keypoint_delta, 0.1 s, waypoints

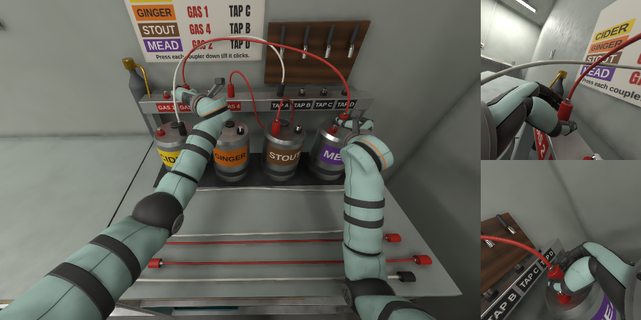R 299 290 452, -26 23 94, 97 4 25, 17, tips 13 23 104, 18 51 106, 4 53 105. L -184 260 593, -14 28 95, 96 27 6, 33, tips 14 -17 105, 18 -63 106, 3 -62 105. Base. Head 0 32. Camera 533, -1 71 70, 100 2 0

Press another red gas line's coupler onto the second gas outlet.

R500500500515501504485500496t502517495i499488496m500495498 L500500500505501501496499500t498500500i500501500m501500500 B500500500 E500501
